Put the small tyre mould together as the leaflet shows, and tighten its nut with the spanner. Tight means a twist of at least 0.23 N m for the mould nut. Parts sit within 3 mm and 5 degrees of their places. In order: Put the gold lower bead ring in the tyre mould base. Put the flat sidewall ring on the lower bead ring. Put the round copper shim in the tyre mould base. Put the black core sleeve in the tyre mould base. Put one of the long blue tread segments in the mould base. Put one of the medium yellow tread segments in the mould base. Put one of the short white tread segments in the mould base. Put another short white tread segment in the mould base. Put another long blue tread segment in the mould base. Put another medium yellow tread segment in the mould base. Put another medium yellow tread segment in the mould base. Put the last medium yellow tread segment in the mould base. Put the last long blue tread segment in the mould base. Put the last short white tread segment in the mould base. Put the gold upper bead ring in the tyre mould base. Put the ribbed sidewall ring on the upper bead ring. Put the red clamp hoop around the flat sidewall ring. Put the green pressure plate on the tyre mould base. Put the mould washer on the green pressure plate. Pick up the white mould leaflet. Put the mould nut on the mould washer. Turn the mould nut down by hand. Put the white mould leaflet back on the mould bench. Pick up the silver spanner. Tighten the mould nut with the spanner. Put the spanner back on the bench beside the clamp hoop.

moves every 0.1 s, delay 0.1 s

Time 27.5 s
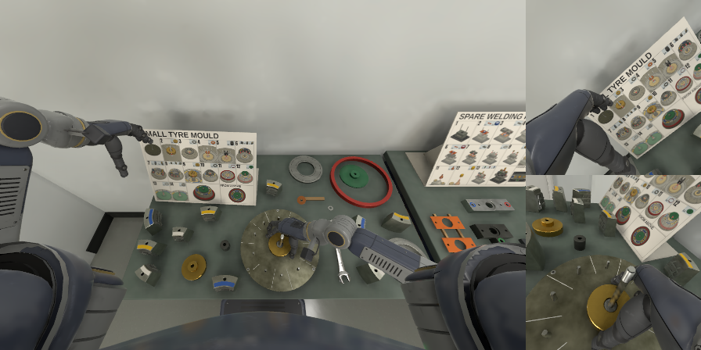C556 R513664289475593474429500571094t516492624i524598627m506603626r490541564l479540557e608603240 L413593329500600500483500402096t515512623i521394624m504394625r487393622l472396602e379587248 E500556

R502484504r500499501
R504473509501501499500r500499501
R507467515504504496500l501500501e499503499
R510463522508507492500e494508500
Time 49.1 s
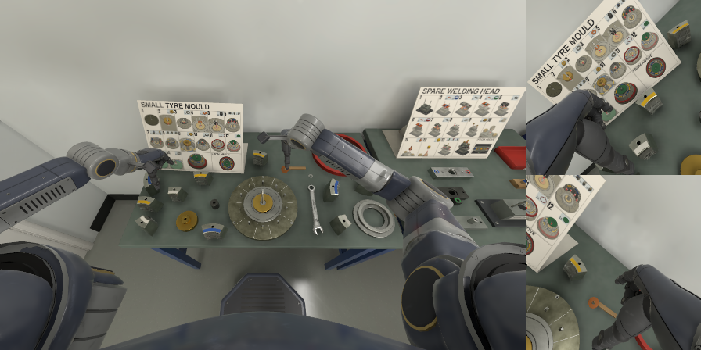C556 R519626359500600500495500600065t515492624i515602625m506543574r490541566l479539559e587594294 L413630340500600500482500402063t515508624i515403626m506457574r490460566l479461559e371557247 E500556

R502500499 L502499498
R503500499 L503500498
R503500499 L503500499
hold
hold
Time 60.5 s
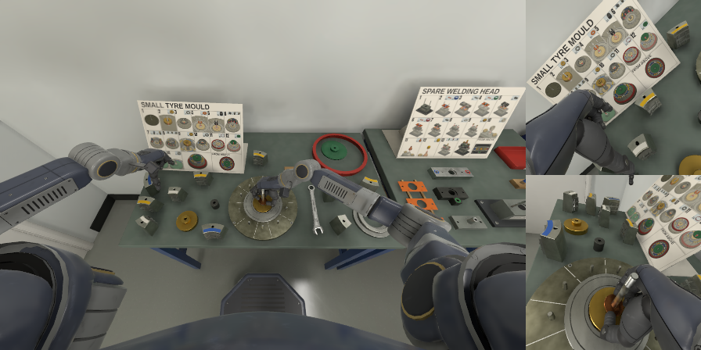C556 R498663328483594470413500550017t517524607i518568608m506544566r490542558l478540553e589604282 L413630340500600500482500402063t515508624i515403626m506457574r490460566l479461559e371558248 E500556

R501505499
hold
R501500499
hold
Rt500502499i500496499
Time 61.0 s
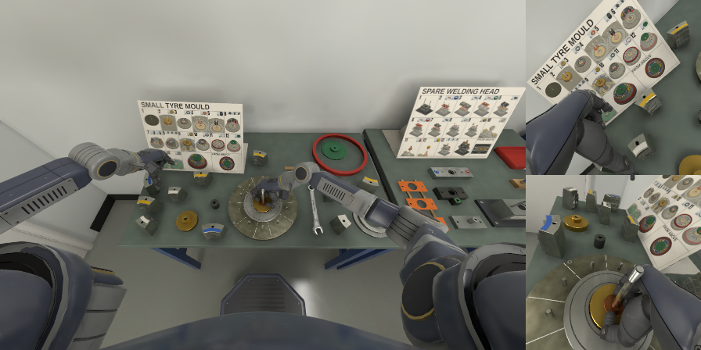C556 R498665328483594470413500550017t517524607i518568608m506544566r490542558l478540553e588606281 L413630340500600500482500402063t515508624i515403626m506457574r490460566l479461559e371558248 E500556

Rt500501500i500499500
R501501499t500499500i500501500
Rt499497500i500502500
Rt499496501i500504500
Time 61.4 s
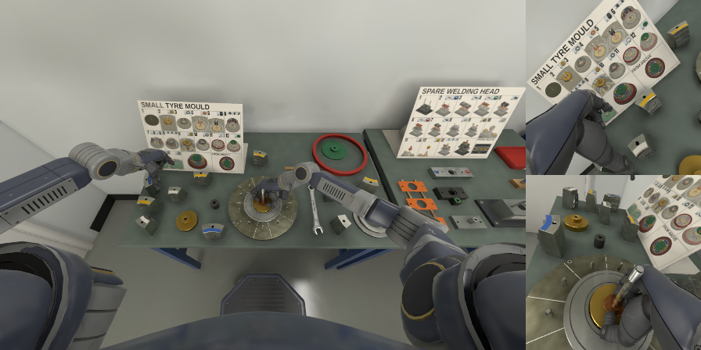C556 R498665328483594470413500550017t517524607i517568608m506544566r490542558l478540553e588606281 L413630340500600500482500402063t515508624i515403626m506457574r490460566l479461559e371558248 E500556

Rt499495501i499505500
Rt498491501i499510500m500499504r500500502l500500502
Rt497491500i498509499m500500506r500500504
Rt498492500i499507499m500500506l501498503
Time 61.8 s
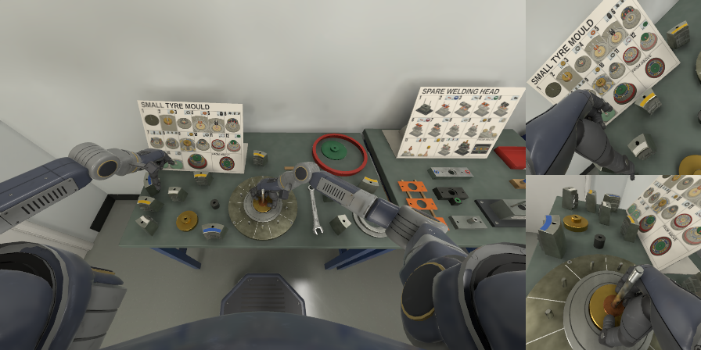C556 R498665328483594470413500550027t516518607i516576608m506544568r490542559l478540554e588606281 L413630340500600500482500402063t515508624i515403626m506457574r490460566l479461559e371558248 E500556

Ri499502500m500500504r500500503l501498503
Ri500498500l501499503 L501499499
Rm500500502r500500502
R502501498i500498500m500500501r500500502l500500502
hold
R501499498t499498499r500499501
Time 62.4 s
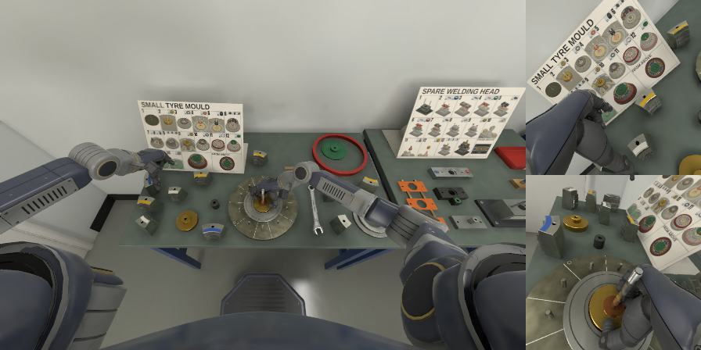C556 R498664328483594470413500550032t516514608i516578607m506544574r490542564l479539558e588605282 L413630340500600500482500402063t515508624i515403626m506457574r490460566l479461559e371558248 E500556

R501488498l500501501
R501476499t500500499r500499501e507490506
R499469500t501503499
R495468499501501500500
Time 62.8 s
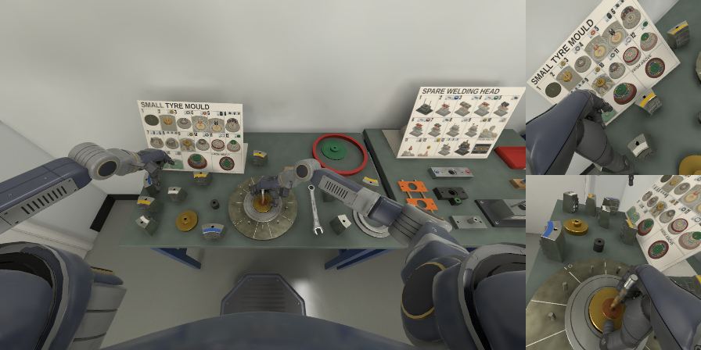C556 R498659328483594470413500550032t515513608i516578607m506544574r490541565l479539560e590603283 L413630340500600500482500402063t515508624i515403626m506457574r490460566l479461559e371558248 E500556

R482467498505505497500
R470466498508510494500
R461464497510513493500
R457463498510513492500
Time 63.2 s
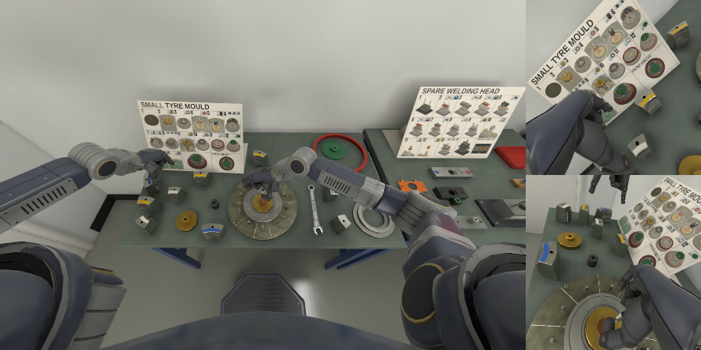C556 R490645328486596478417501556029t516516607i516578607m506544574r490540566l479539560e589597289 L413630340500600500482500402063t515508624i515403626m506457574r490460566l479461559e371557248 E500556

R456463499510513492500
R458465499510513492500e448478535
R467476498508511493500e453480526
R478488498505508495500
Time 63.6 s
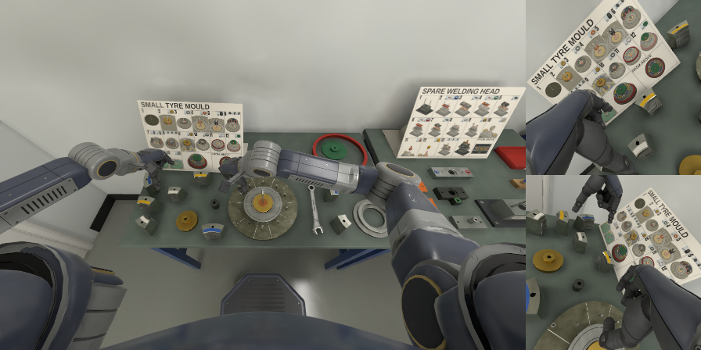C556 R470627328497600497432500573029t516516607i516578607m506544574r490540566l479539560e566587307 L413630340500600500482500402063t515508624i515403626m506457574r490460566l479461559e371557247 E500556

R490496498503504498500
R498499499
hold
hold
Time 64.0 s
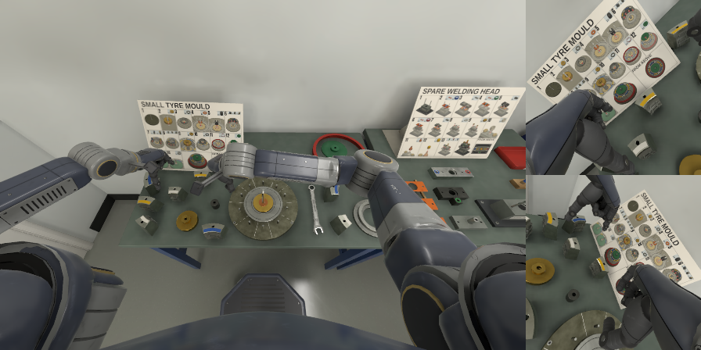C556 R466626328500600500436500577029t516516607i516578607m506544574r490540566l479539560e561586309 L414630340500600500482500402063t515508624i515403626m506457574r490460566l479461559e372557248 E500556

hold
hold
R501500498
R501500498
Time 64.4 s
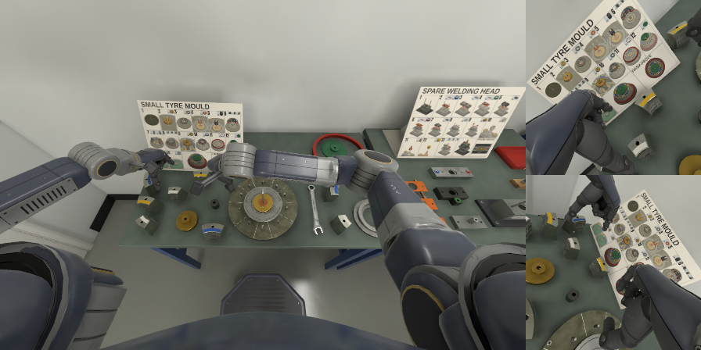C556 R465626328500600500436500577029t516516607i516578607m506544574r490540566l479539560e561586309 L413630340500600500482500402063t515508624i515403626m506457574r490460566l479461559e371557247 E500556

hold
hold
Rt501500501i500501502m500500501
Rt502496508i500506510m500501512
Rt503487515i502517516m499509532
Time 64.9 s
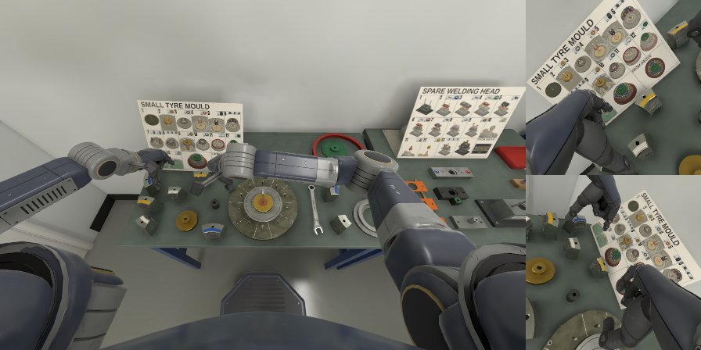C556 R465626328500600500436500577032t517515610i516580612m506543578r490540566l479539560e561586309 L413630340500600500482500402063t515508624i515403626m506457574r490460566l479461559e371557247 E500556

Rt498478514i505523513m499538546
Rt499478507i507518505m501559535
Rt498487502i506508501m501544516
Ri503503500m501527502
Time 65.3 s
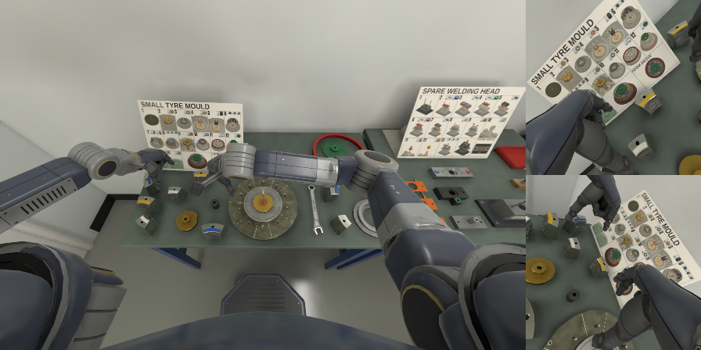C556 R465626328500600500436500577095t516490623i523605624m506596626r490540566l479539560e561586309 L413630340500600500482500402063t515508624i515403626m506457574r490460566l479461559e371557247 E500556

Rt499498500
hold
hold
R495511499497496503500t500509501i500489501m500492499
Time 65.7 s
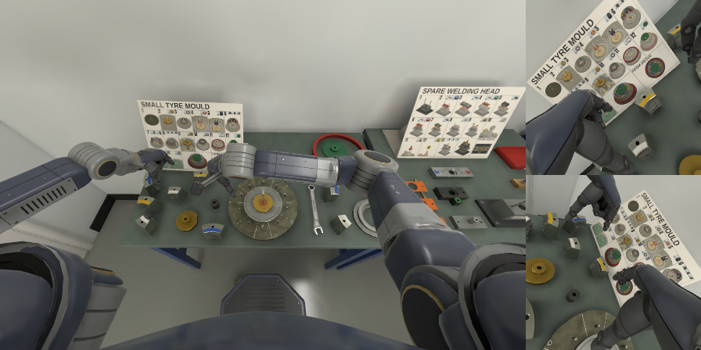C556 R465626328500600500436500576096t515488623i523606624m506606626r490540566l479539560e561586309 L413630340500600500482500402063t515508624i515403626m506457574r490460566l479461559e371557247 E500556

R488524500494491506500t500513501i500485501m500488499
R483534501492488508500t500513501i500487501m500489500
R480540501490485509500i500489500m500487500e497515492
R480540501488483510500t500505500i500495500m500489500e491512494
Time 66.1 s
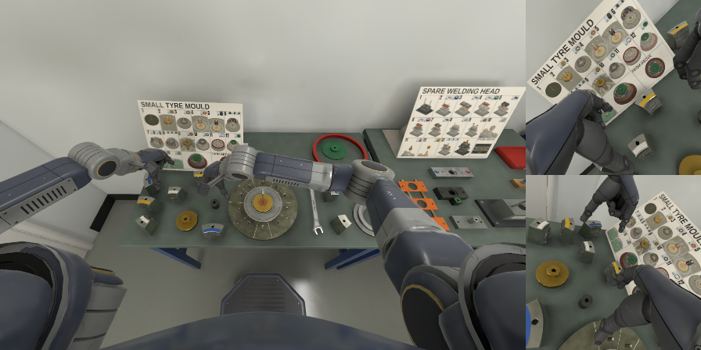C556 R459638328492599489425501566076t515501625i523590626m506594625r490540566l479539560e561591306 L413630340500600500482500402063t515508624i515403626m506457574r490460566l479461559e371557248 E500556

R482537502488484510500t500501498i500497500m500495500e485512494
R486531502492490507500t499502498i500498500m500498500e484511494
R491524501t500498500i500497500m500498500e487509495
R496513499t500504501i500495500m500495500r500500498l500500498e493505497
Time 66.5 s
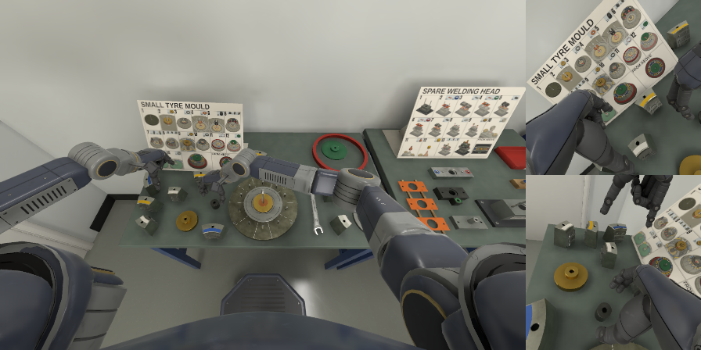C556 R451653328485595473414501550065t515505624i523585626m506585625r490540566l479539560e556596303 L414630340500600500482500402063t515508624i515403626m506457574r490460566l479461559e371557247 E500556

Rt500501500i500501500m501500500r499500500l501500500
R501500499t500506500i500499500m500499500l500500499
Rt500499499i500502500m500502500r500500501l500500501
R501501499t500499500i500499500m500498500
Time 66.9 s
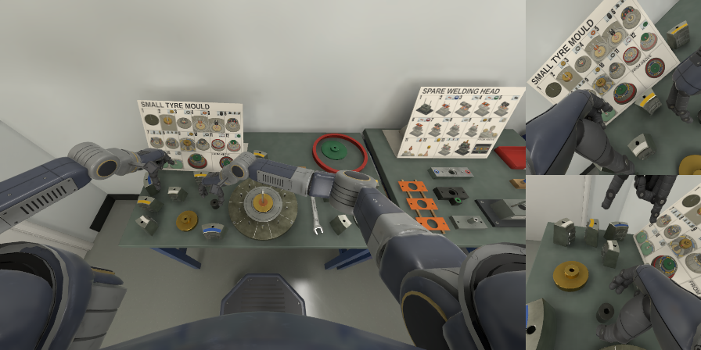C556 R450655328485595473414501550060t515509625i523583626m506583625r490540566l478539559e554597303 L413630340500600500482500402063t515508624i515403626m506457574r490460566l479461559e371557248 E500556

R502512500t500502500i500497500m500497500
R502523501t500511500i500488500m500488500
R501523500m500488500
R501517499t500511500i500487500m500488500
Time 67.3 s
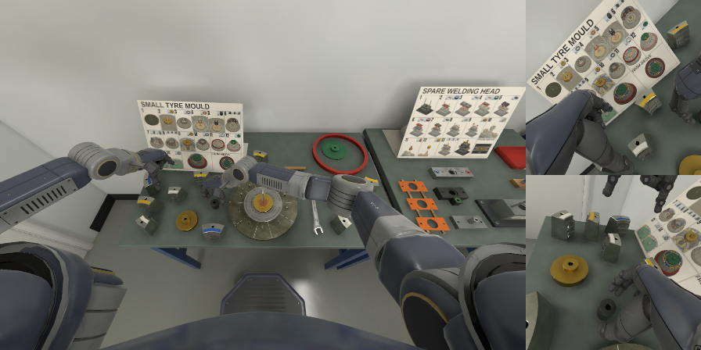C556 R450662329485595473414501551047t515514625i523575626m506575625r490540566l478539560e553600301 L414630340500600500482500402063t515508624i515403626m506457574r490460566l479461559e371557247 E500556

R501509499t500510500i500487500m500488500
Rt500510500i500488500m500489500
Rt500511500m500495500
R502499499t500505499i500498499m500499499
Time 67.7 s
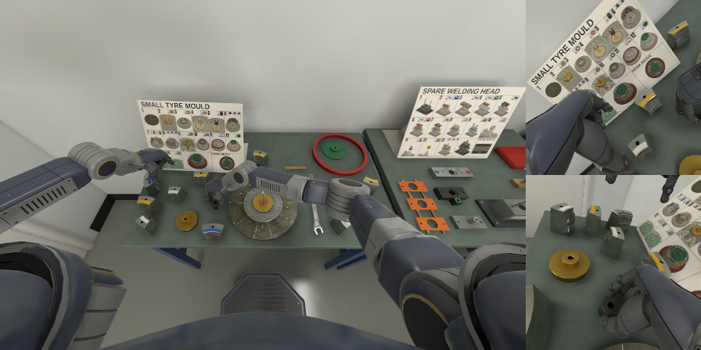C556 R450666329485595473414500550026t515522625i524563627m506563626r490540566l478539560e551601300 L414630340500600500482500402063t515508624i515403626m506457574r490460566l479461559e371557247 E500556

Rt501510497i499496498m500497498r500500498l501500498
Rt501515495i498492496m499494496r500500497
Rr500500497l501500497
Rt501516496i499490497m500492497r500500497
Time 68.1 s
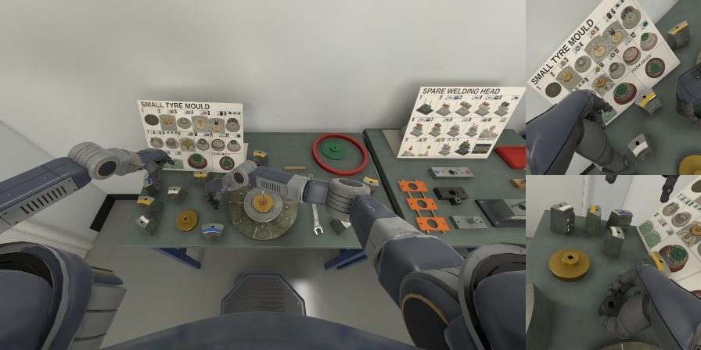C556 R451666329485595473414501550024t515524624i523563625m506563625r490540563l479539557e551601299 L414630340500600500482500402063t515508624i515403626m506457574r490460566l479461559e371557247 E500556

Rr500500497l500500498
Rm500492498r500500497l500500498
hold
Ri498491498r500501497l500501498
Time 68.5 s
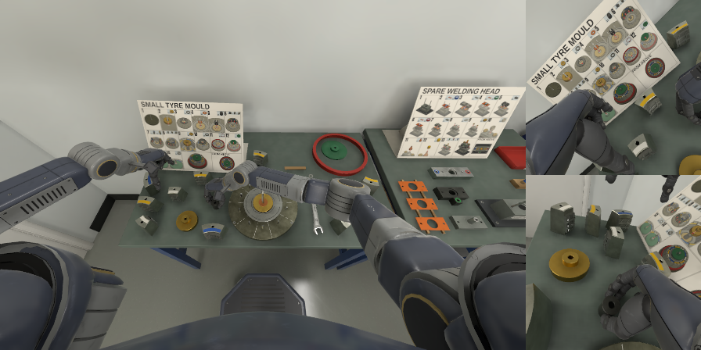C556 R451666329485595473414501551024t515524624i524562625m506563625r490540560l479539555e551601299 L414630340500600500482500402063t515508624i515403626m506457574r490460566l479461559e371557247 E500556

hold
Rr500501498l500501498
hold
Rt502516496r499501498l500501498
hold
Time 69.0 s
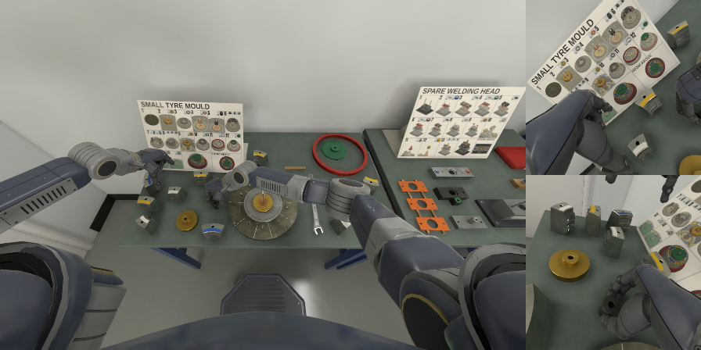C556 R450666329485595473414501550024t515524624i524562626m506563625r490541557l478541552e551601300 L414630340500600500482500402063t515508624i515403626m506457574r490460566l479461559e371557247 E500556

hold
Rr500502499
R501498499
hold
hold
